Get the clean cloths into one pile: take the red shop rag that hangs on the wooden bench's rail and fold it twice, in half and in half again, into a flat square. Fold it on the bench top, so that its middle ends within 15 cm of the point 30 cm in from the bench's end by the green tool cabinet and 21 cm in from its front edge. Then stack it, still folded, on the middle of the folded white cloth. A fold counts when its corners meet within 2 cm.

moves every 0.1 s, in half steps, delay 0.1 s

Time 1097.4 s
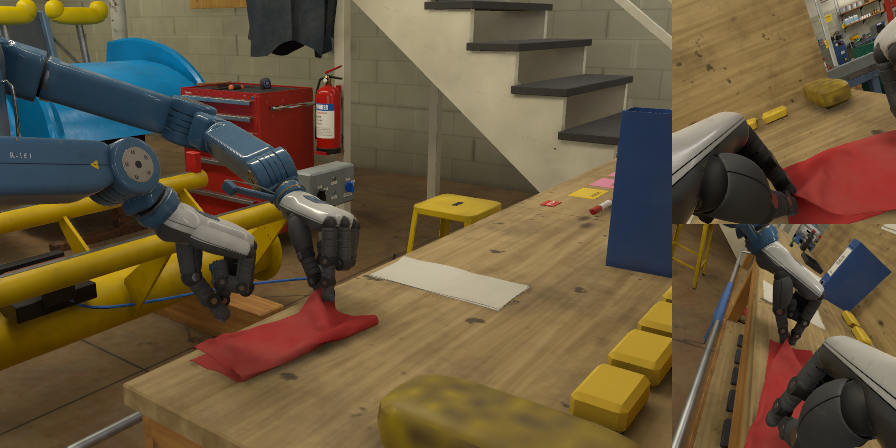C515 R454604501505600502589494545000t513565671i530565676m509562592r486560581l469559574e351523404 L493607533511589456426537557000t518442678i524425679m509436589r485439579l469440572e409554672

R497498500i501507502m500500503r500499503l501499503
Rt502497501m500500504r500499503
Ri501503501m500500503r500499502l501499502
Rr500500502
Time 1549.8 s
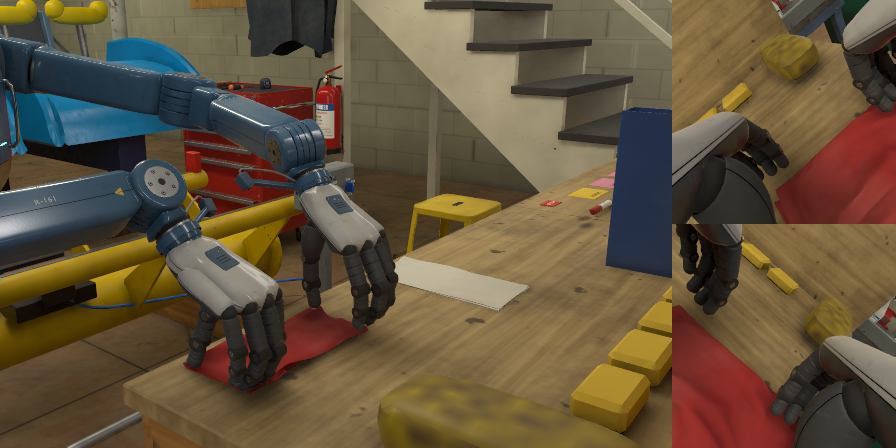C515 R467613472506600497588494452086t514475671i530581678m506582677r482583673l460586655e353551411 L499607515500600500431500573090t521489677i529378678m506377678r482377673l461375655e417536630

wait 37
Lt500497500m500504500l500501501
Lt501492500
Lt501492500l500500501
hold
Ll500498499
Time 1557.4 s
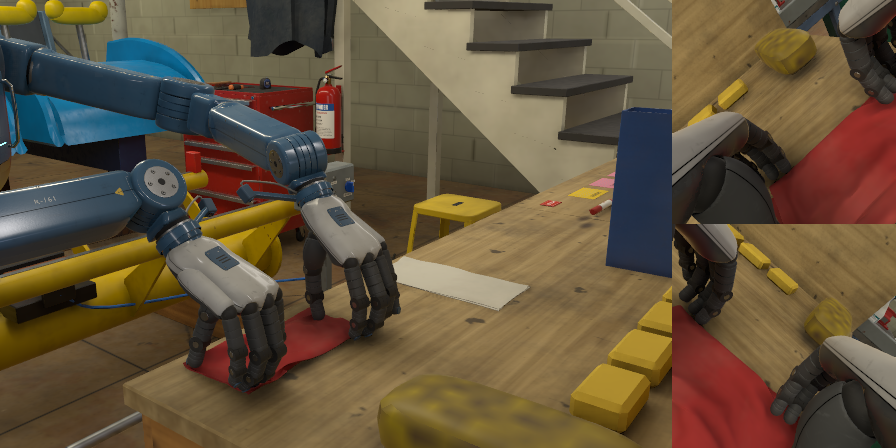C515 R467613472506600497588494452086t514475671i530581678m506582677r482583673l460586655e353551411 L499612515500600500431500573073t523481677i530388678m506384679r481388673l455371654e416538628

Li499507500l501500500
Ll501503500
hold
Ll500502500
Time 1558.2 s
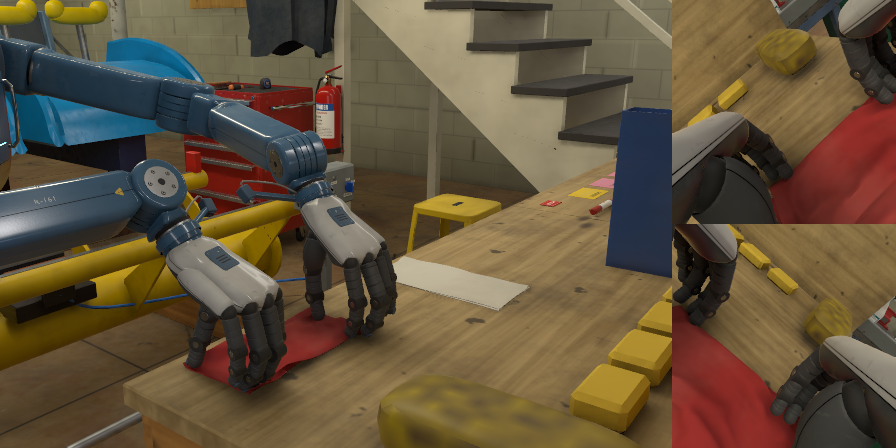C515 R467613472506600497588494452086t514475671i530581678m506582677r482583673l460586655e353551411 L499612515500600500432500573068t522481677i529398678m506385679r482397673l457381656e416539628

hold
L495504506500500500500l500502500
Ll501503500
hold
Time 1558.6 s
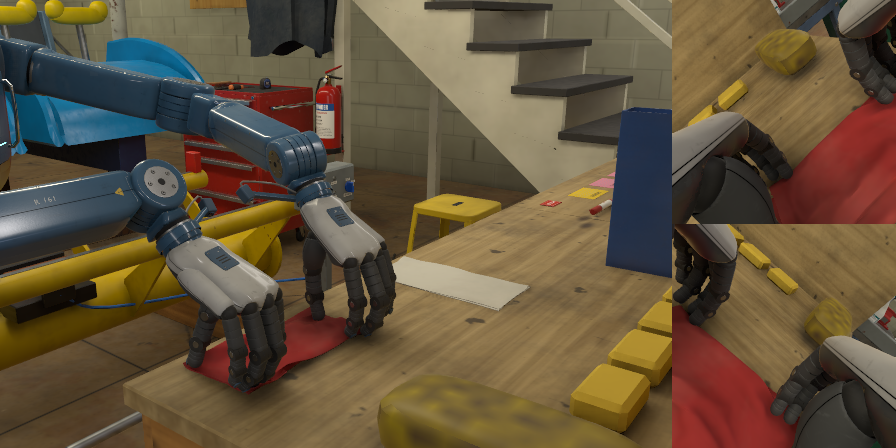C515 R467613472506600497588494452086t514475671i530581678m506582677r482583673l460586655e353551411 L499612515501600500432501573068t522480677i529398678m506386680r482397673l458384656e416539629

Lm500503500
L496504502m500504501l501502500
Lm500502499
Lm500511498l500502500
Lm500510498
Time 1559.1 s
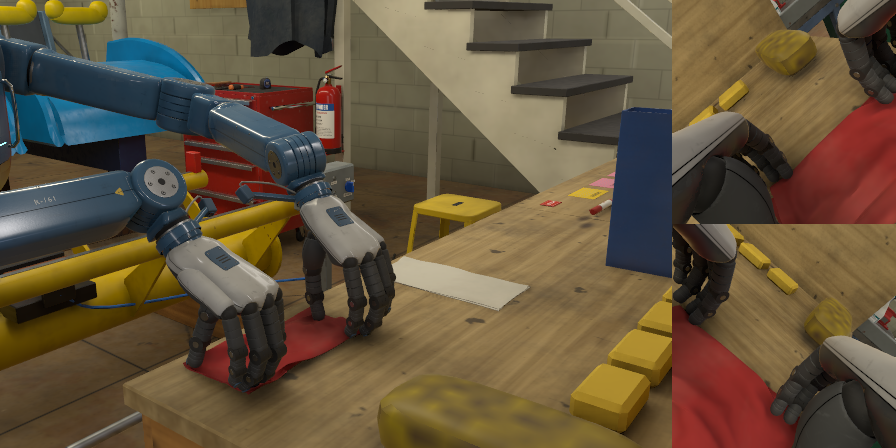C515 R467613472506600497588494452086t514475671i530581678m506582677r482583673l460586655e353551411 L499612515501600500432501573067t523480677i529398678m506388680r482397673l460388656e416539629

Ll500502499
hold
Li501500500l501502499
Ll501504499
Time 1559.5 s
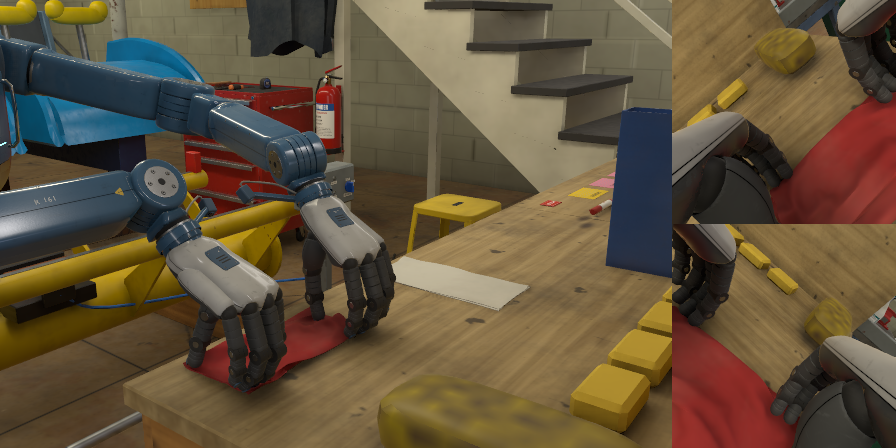C515 R467613472506600497588494452086t514475671i530581678m506582677r482583673l460586655e353551411 L499612515500600500432500573061t522479677i530398678m506397678r482397673l460392655e416539628

Li501501500
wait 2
L499500502505500506500
L500496500510500510500i499500499
L498498499508500506500
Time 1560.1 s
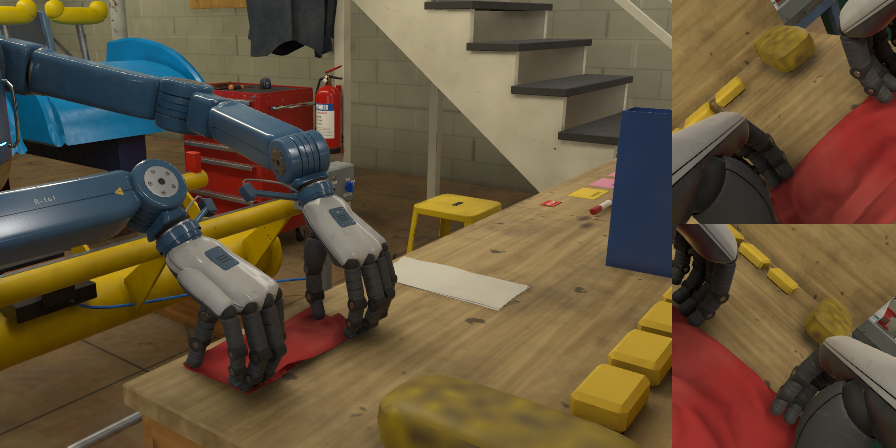C515 R467613472506600497588494452086t514475671i530581678m506582677r482583673l460586655e353551411 L499612515496600503432496573061t522480677i531398678m506398678r482397673l461394655e416538626

Li498501499
Li499500501m500502500
Lm500505499
L498498503i501501501m500506499
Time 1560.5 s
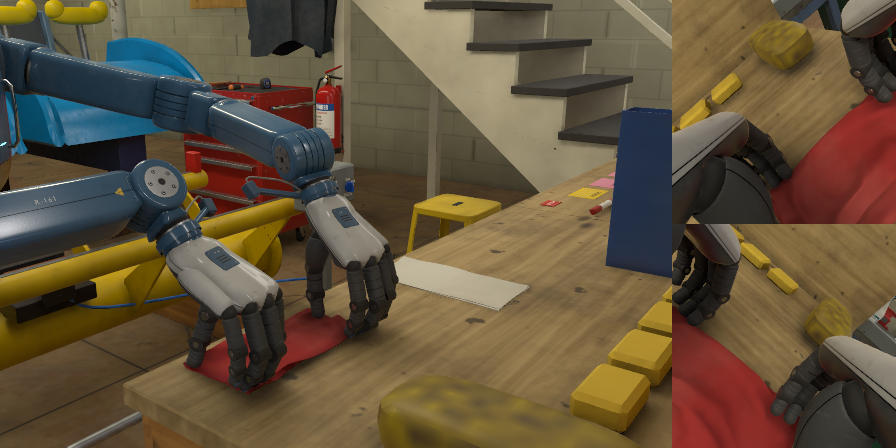C515 R467613472506600497588494452086t514475671i530581678m506582677r482583673l460586655e353551411 L499612515495600505432493573060t522480677i529398678m506399678r482397673l461394655e416537623

Li502500501m500504499
Li502499501
Lt499507500i502498501
L494502501502500501500t498515500i501498500
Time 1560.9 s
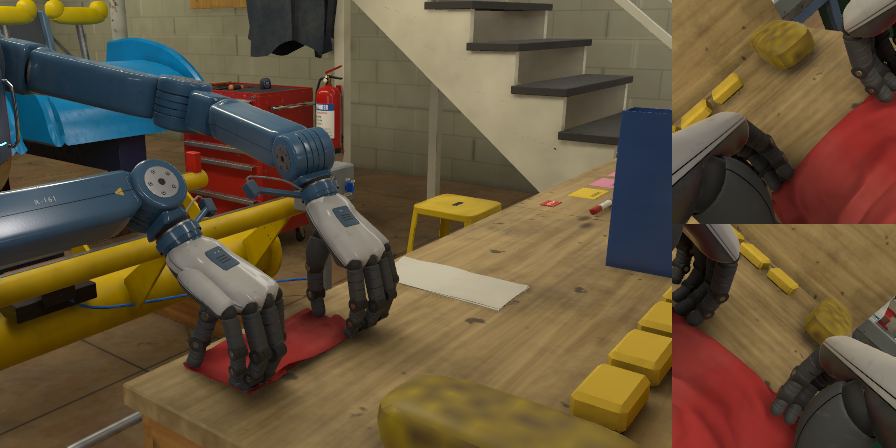C515 R467613472506600497588494452086t514475671i530581678m506582677r482583673l460586655e353551411 L499611515495600505432493573058t522481677i530399679m506403677r482397673l461394655e416537623

Li500497499
L496502499t499511500i499495499
Li498496499
Li498496500
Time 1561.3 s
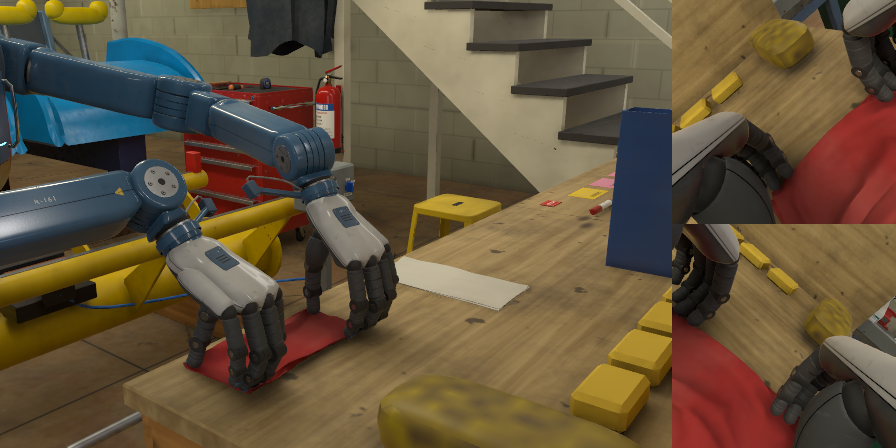C515 R467613472506600497588494452086t514475671i530581678m506582677r482583673l460586655e353551411 L499612515495600505432493573074t520496677i530397677m506403677r482397673l461394655e416537623

Li498497501
Li499500501
Li500504501
Li502505501
L498500503i503505501
Li503504500
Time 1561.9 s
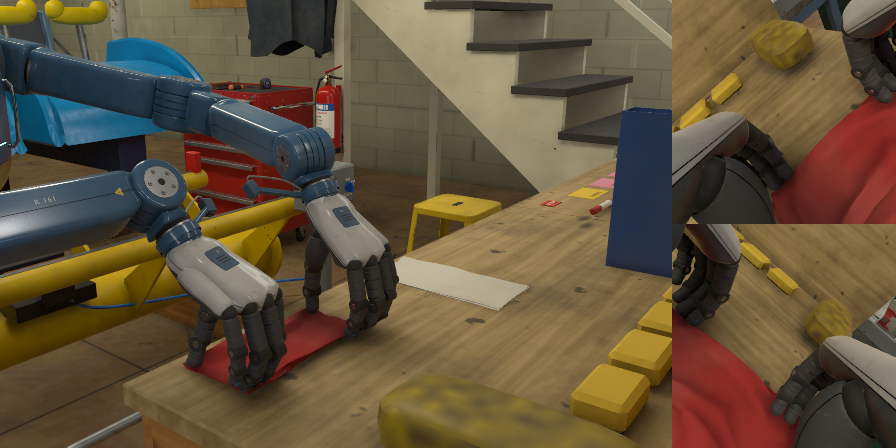C515 R467613472506600497588494452086t514475671i530581678m506582677r482583673l460586655e353551411 L499612515495600505432493573075t520498677i530399679m506403677r482397673l461394655e416537622

Li502501500
Li501498499
Li498495499
Lt498506500i497495499
Lt499502502i497493500
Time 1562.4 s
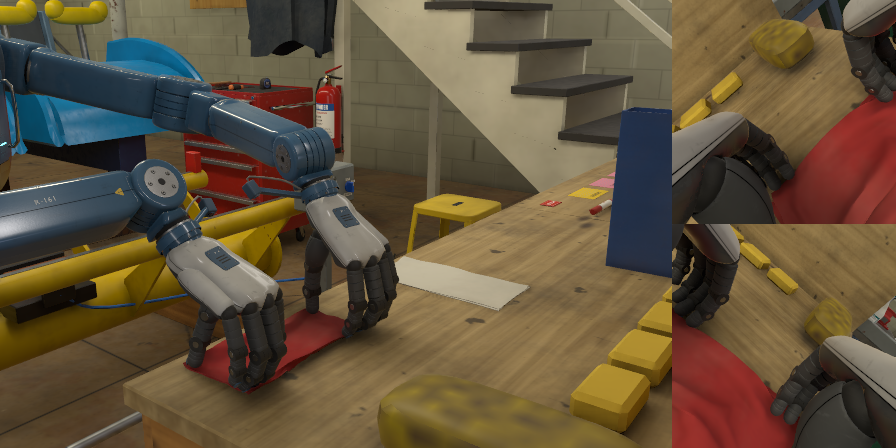C515 R467613472506600497588494452086t514475671i530581678m506582677r482583673l460586655e353551411 L499612515495600505432492572075t520498677i532400678m506403677r482397673l461394655e416537623

Lt499502501i497493500
Lt499505500i498494501
Lt498509498i500499501
Li502505501
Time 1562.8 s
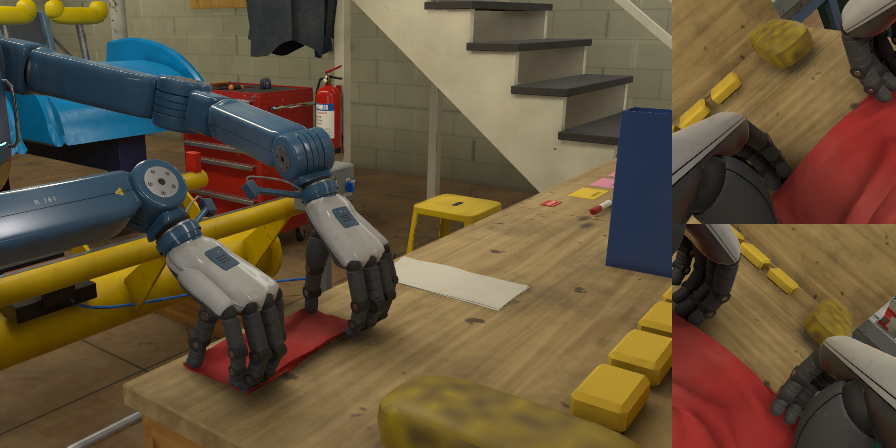C515 R467613472506600497588494452086t514475671i530581678m506582677r482583673l460586655e353551411 L499612515495600505432492573082t519502678i528395677m506403677r482397673l461394655e416537623

Li503505501
Li503506501
Li503505500
hold
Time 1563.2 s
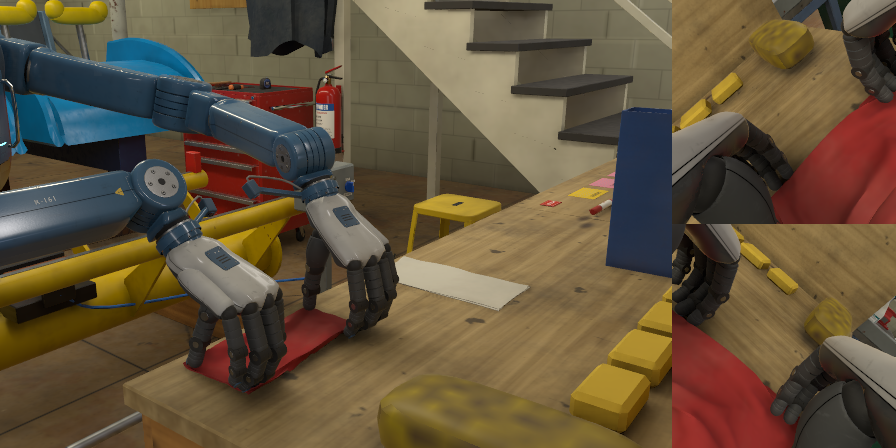C515 R467613472506600497588494452086t514475671i530581678m506582677r482583673l460586655e353551411 L499611515495600505432493573088t517510676i530399679m506403677r482397673l461394655e416537623

Li500501499
Li498497499
Li497495499
Li497493499
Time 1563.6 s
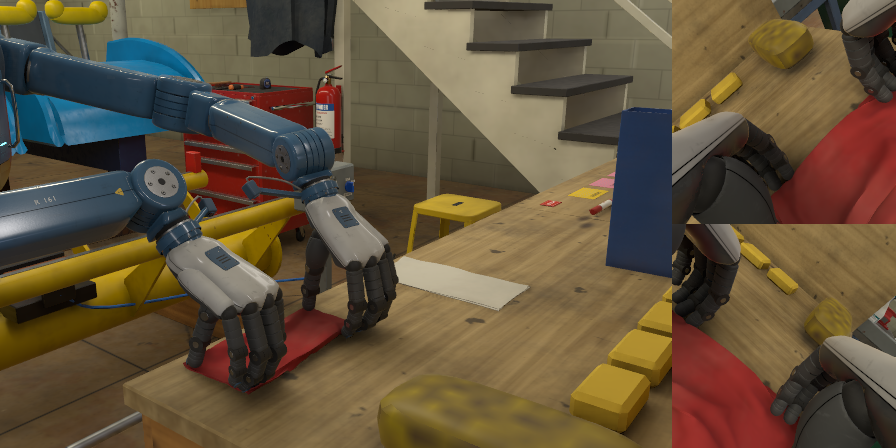C515 R467613472506600497588494452086t514475671i530581678m506582677r482583673l460586655e353551411 L499612515495600505432492573087t517510676i531401677m506403677r482397673l461394655e416537623

L498494503495500496500i497492500e501498506
L496490505491500491500i498493501
L495486506490498490500i500500501
L494488505489500492500i502504501
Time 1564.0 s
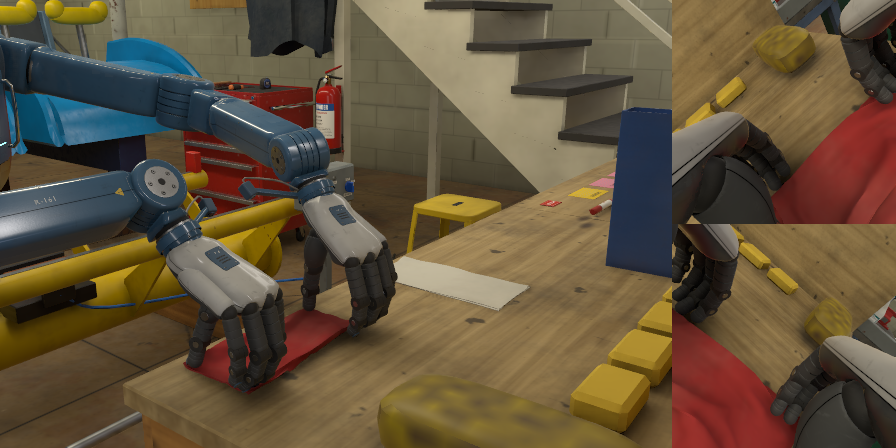C515 R467613472506600497588494452086t514475671i530581678m506582677r482583673l460586655e353551411 L499611515499600502431498573091t517510676i527392678m506403677r482397673l461394655e417536627

L495492504492500494500i502505500
L496496502i501503500
hold
hold
